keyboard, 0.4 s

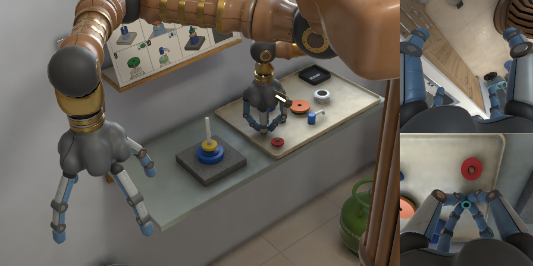R 125 1076 1442, 0 100 0, -99 0 17, 19, tips 0 -19 178, 19 0 177, 0 20 178, -19 0 178. L -233 707 747, 0 100 0, 68 0 73, 195, tips 0 110 179, 110 0 179, 0 -110 179, -110 0 179. Camera 1107, -5 60 80, 100 8 0

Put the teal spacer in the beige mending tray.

R> f8 z2 thumb 0 -8 4 index 10 0 4 middle 0 11 5 ring -11 0 5
